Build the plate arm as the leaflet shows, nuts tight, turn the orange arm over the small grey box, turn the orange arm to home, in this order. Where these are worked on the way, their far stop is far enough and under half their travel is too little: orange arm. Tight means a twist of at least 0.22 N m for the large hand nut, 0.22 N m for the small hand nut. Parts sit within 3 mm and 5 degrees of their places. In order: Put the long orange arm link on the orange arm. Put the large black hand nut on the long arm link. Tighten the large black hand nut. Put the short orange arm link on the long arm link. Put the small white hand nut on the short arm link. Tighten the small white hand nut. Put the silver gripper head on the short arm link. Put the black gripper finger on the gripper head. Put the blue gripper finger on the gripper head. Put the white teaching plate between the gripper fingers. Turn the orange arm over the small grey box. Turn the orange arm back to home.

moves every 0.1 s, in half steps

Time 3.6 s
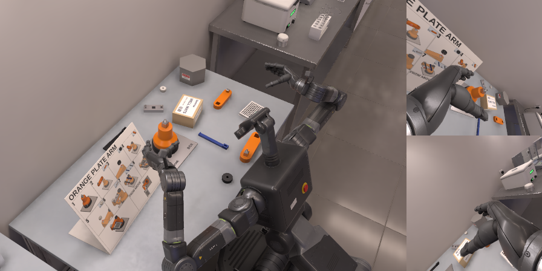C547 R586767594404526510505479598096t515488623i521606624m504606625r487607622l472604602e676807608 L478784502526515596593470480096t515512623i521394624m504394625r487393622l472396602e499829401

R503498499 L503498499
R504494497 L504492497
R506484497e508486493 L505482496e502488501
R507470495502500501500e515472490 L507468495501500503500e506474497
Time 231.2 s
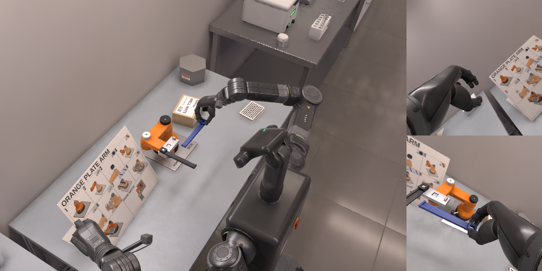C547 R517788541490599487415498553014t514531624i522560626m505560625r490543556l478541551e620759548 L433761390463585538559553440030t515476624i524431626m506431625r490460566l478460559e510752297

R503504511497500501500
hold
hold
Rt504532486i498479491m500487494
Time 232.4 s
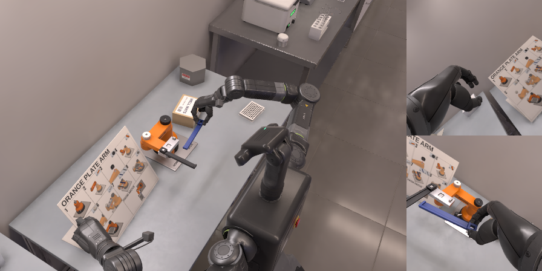C547 R514788540492598485409499541014t514531624i521560626m506560625r490543556l478541551e616758549 L434760392463585538559553440030t515476624i524431626m506431625r490460566l478460559e510752298

R473500487499458502500
R475500488499460502500
R476500489499460502500
R476498489500460500500
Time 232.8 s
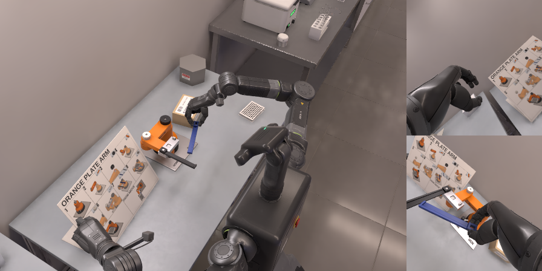C547 R509788537496598483401498512014t514531624i521560626m506560625r490543556l478541551e611757550 L434760392463585538559553439030t515476624i524431626m506431625r490460566l478460559e510752298

R476500489500460500500t503532486
R476500489500460500500
R479500488500460500500
R481498489500458500500e459486504
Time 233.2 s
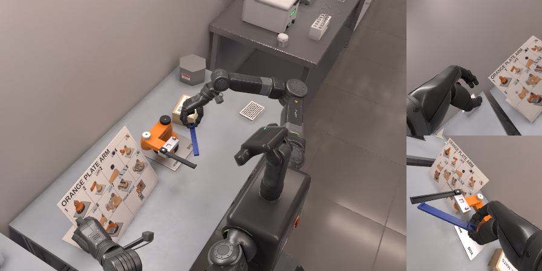C547 R505789535501598482401499485014t513531624i521560626m506560625r490543556l478541551e604756552 L434760392463585538559553439030t515476624i524431626m506431625r490460566l478460559e510752298

R481500489500458500500
R478500490500460500500
R479502488500460500500
R479500488498460499500
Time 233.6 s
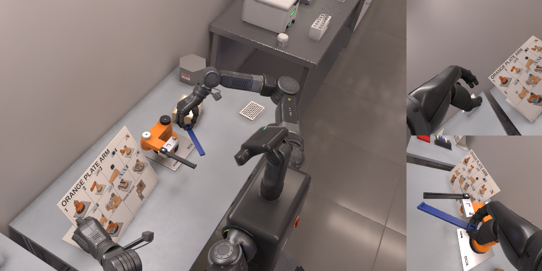C547 R502789533505598483408499461014t513531624i521560626m506560625r490543556l478541551e595754553 L434760392463585538559553439030t515476624i524431626m506431625r490460566l478460559e510752298

R479500488498460499500
R477500487500460500500
R476500486500458500500
R476500486500458500500
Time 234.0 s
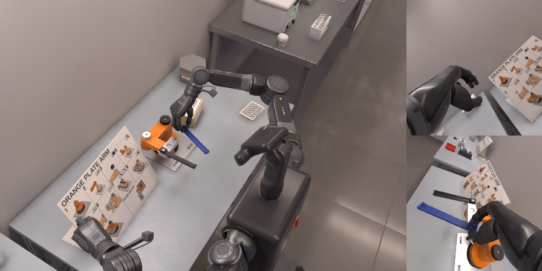C547 R497789530510598486424499435014t513531624i521560626m506560625r490543556l478541551e584754553 L434760392463585538559553439030t515476624i524431626m506431625r490460566l478460559e510752298

R474502485500460500500
R472502484500462500500e440494489
R471504482500462500500
R469508482500472500500
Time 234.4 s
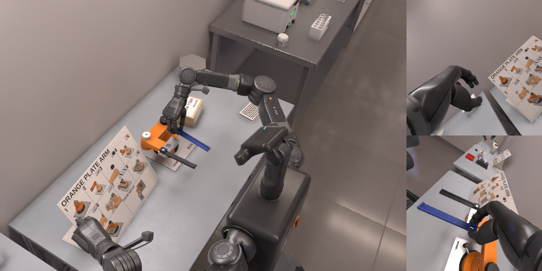C547 R492789527514598489444499417014t513531624i521560626m506560625r490543556l478541551e572753551 L433760392463585538559553439030t515476624i524431626m506431625r490460566l478460559e510752298

R470514483500482500500
R481510489
hold
hold
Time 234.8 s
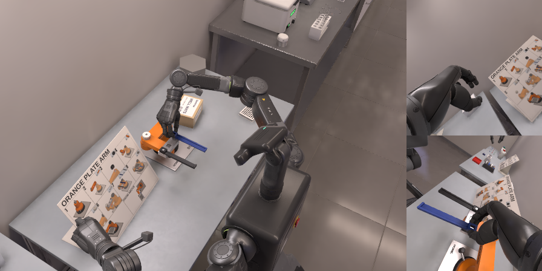C547 R488792525515598490451499413014t513531624i521560626m506560625r490543556l478541551e565754550 L433761392463585538559553439030t515476624i524431626m506431625r490460566l478460559e510752298

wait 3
R502498501
hold
hold
R502502501499502497500
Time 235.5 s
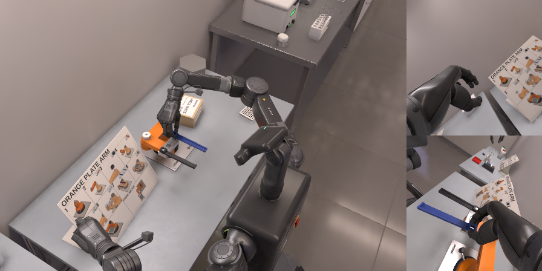C547 R488791525515598490450499413014t513531624i521560626m506560625r490543556l478541551e566754550 L433760392463585538559553439030t515476624i524431626m506431625r490460566l478460559e510752298

R503504499498504495500
R501508498498504492500
R501506498498504492500
R500506500
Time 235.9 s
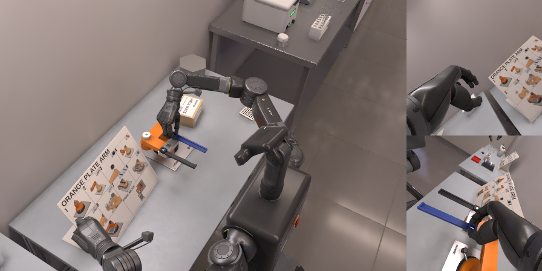C547 R488793524519598488448500414014t513531624i521560626m506560625r490543556l478541551e565755549 L433760392463585538559553439030t515476624i524431626m506431625r490460566l478460559e510752298

R502506501t505531487
R502508501
R502506501
R502504501
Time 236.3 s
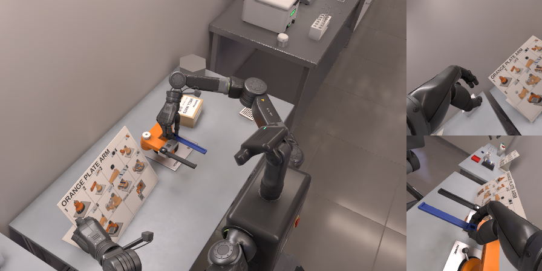C547 R488794524519597488448500415014t514531624i521560626m506560625r490543556l478541551e565755549 L433760392463585538559553439030t515476624i524431626m506431625r490460566l478460559e510752298

hold
hold
R502496501
R502488501
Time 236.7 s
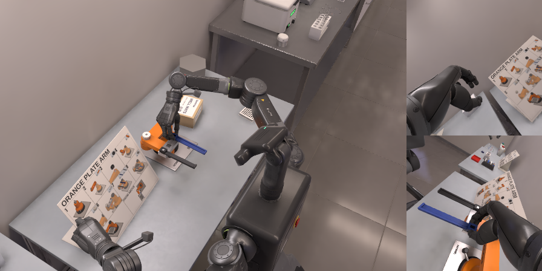C547 R488794524519597488448500415014t513531624i521560626m506560625r490543556l478541551e565755549 L433760392463585538559553440030t515476624i524431626m506431625r490460566l478460559e510752298

hold
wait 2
R502498501
hold
R501500503
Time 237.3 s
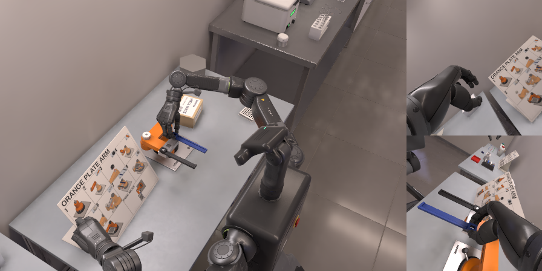C547 R488792524519597488448500415014t513531624i521560626m506560625r490543556l478541551e565755549 L433760392463585538559553439030t515476624i524431626m506431625r490460566l478460559e510752298

R499502502499500497500
R497504501
R498506499
R499506502
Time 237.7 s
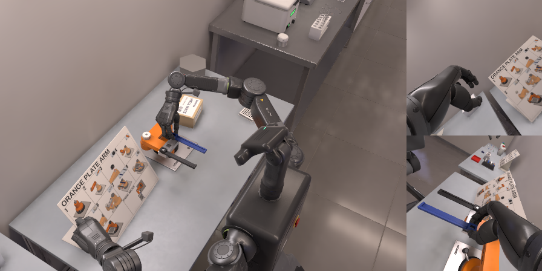C547 R488794524521597488448501415014t513531624i521560626m506560625r490543556l478541551e564755549 L433760392463585538559553439030t515476624i524431626m506431625r490460566l478460559e510752298

hold
hold
R500498500
hold
R504498497
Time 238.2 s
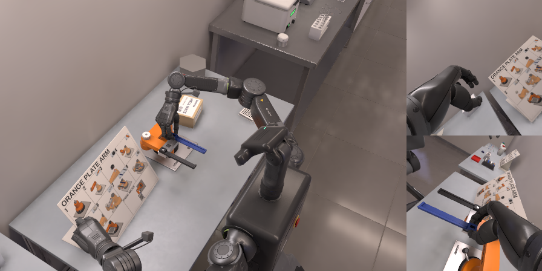C547 R488794524521597488448501415014t514531624i521560626m506560625r490543556l478541551e563755549 L433760392463585538559553439030t515476624i524431626m506431625r490460566l478460559e510752298

hold
R505498503
hold
R503500504
R502502501
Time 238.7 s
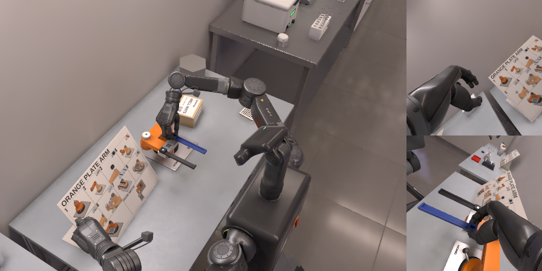C547 R488794524521597488448500415014t513531624i521560626m506560625r490543556l478541551e564755549 L433760392463585538559553439030t515476624i524431626m506431625r490460566l478460559e510752298

R502504501
hold
hold
hold
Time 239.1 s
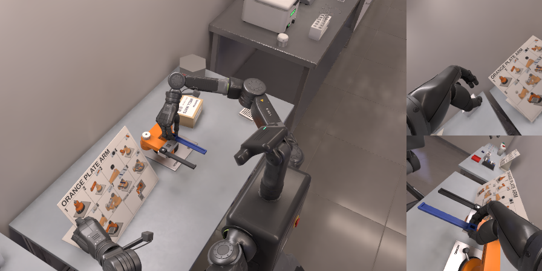C547 R488794524521597488448501415014t513531624i521560626m506560625r490543556l478541551e564756549 L433760392463585538559553439030t515476624i524431626m506431625r490460566l478460559e510752298

R500504500500498500500
R500508500
R500512500
R500510500e500496500
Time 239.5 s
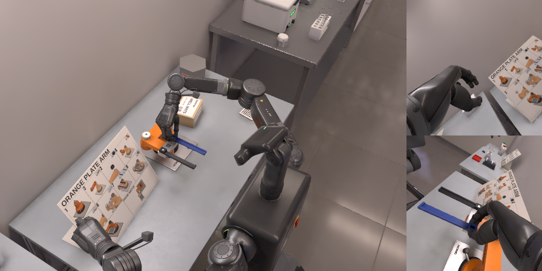C547 R488796524521597488449501414014t513531624i521560626m506560625r490543556l478541551e563756549 L433760392463585538559553439030t515476624i524431626m506431625r490460566l478460559e510752298

hold
hold
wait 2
R502508501
R503514499
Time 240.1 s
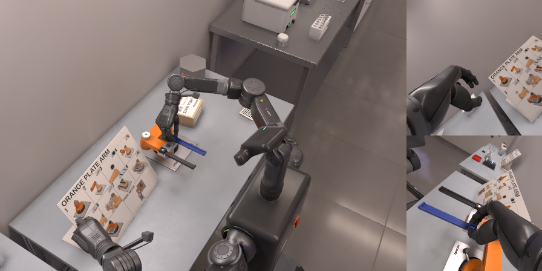C547 R488797524521597488449500414014t514531624i521559626m506560625r490543556l478541551e563756549 L433760392463585538559553439030t515476624i524431626m506431625r490460566l478460559e510752298

R503518499
R503520499
R503524499
R503524499m499489495
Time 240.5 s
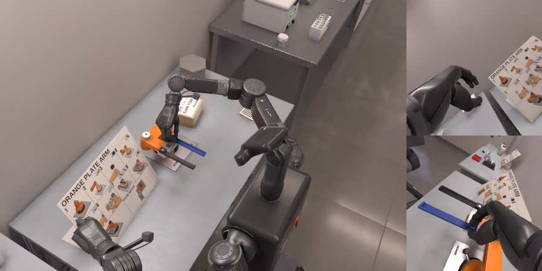C547 R488797524520597488448500414014t514530624i521559625m506559624r490543556l478541551e564756549 L434760392463585538559553440030t515476624i524431626m506431625r490460566l478460559e510752298

R504524500t505534485i500483493m499487494
hold
R503516502
R503508502
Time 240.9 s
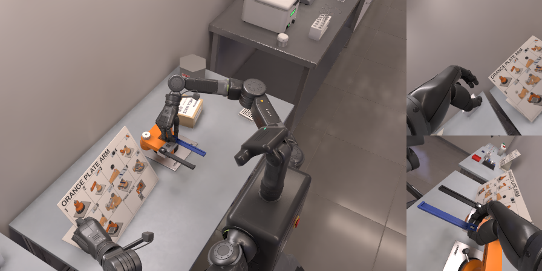C547 R487797524520597488448500414014t514530624i524558625m505559623r490543556l478541551e564756549 L434760392463585538559553440030t515476624i524431626m506431625r490460566l478460559e510752298

R503502504
R503496504
R503492502
R503490502
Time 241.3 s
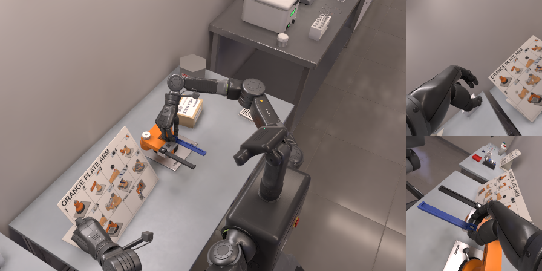C547 R487797524521597488448501414014t514530624i524559625m505559624r490543556l478541551e563756549 L433760392463585538559553439030t515476624i524431626m506431625r490460566l478460559e510752298

hold
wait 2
Rt502517495i498491497m500493497
Rt500499500i500499500m500499500
Ri500501500m500501500
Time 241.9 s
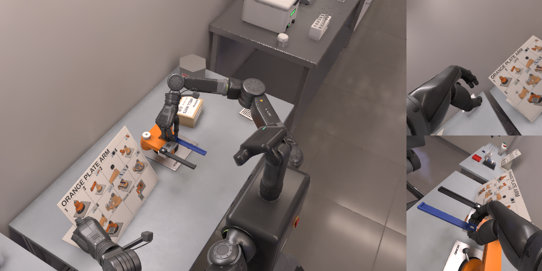C547 R488796524521597488449501414015t514530624i524560626m505560625r490543556l478541551e564756549 L433760392463585538559553439030t515476624i524431626m506431625r490460566l478460559e510752298

R503494502t500499500i500501500m500501500
Rt500499499i500502499m500502499
Rt500498499i500502499m500502499
Rt500493500i500510499m500509500r500498504l500499502
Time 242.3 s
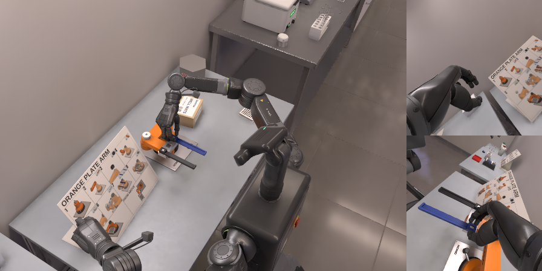C547 R488796524521597488449500414020t514528624i525562626m505563625r490543556l478541551e564756549 L433760392463585538559553439030t515476624i524431626m506431625r490460566l478460559e510752298

Rt501493501i499510500m500510501r500499504l501498505
Rm501506501r500498507
Rm501502500l500499502
Rr500499505l500500502
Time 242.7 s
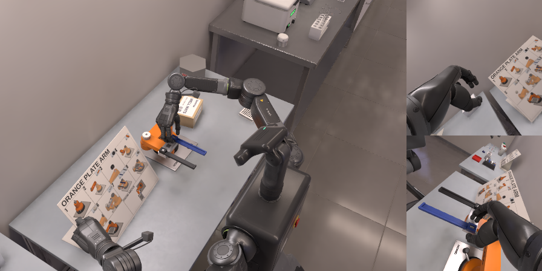C547 R488796524521597488449501414036t515521624i524572625m506572625r490541562l479539556e564756549 L433760392463585538559553439030t515476624i524431626m506431625r490460566l478460559e510752298

R500498500r500500502l500499502
Rt500501500r500500502l500500502
Rl500500502
hold
hold
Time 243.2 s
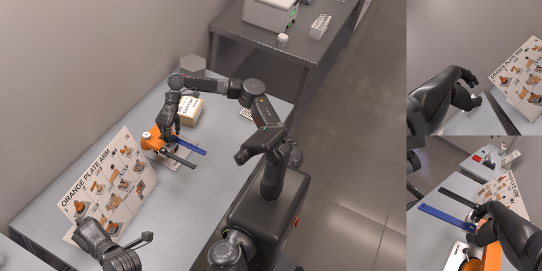C547 R488795524521597488449501414036t515521625i524572625m506572625r490540566l478539559e563756549 L433760392463585538559553439030t515476624i524431626m506431625r490460566l478460559e510752298

R503480502t500494500i500505500m500506500
R508462509t500489500i500511500m500511500
R527448529500506500500t500484500i500515500m500515500
R548450553501514503500t500483500i500517500m500516500e558480515
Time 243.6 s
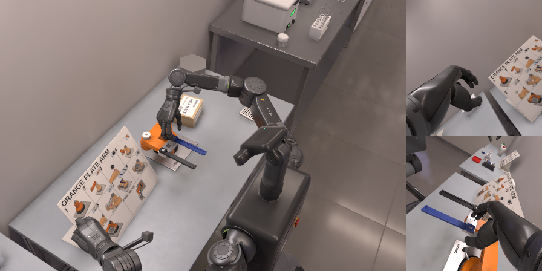C547 R489790526521597488448501415057t515511625i524583625m506583625r490540566l478539559e565754549 L433760392463585538559553440030t515476624i524431626m506431625r490460566l478460559e510752298

R571474574501522503500t500482500i500514500m500517500e589488521
R583502586503528504500t500483498i500512500m500517500
R585530589503534504500i500508500
R585540589503538504500i500507499m500506500
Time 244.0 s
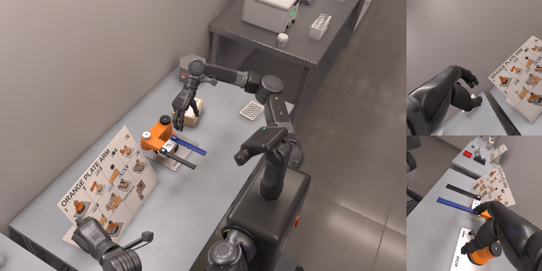C547 R504789541516598486433500425096t515490623i524602626m506604625r490540566l478539559e584754553 L434760392463585538559553439030t515476624i524431626m506431625r490460566l478460559e510752298

R580544586503540502500i500504499
R581546585505540503500
R577544583505542503500
R574542576505542503500
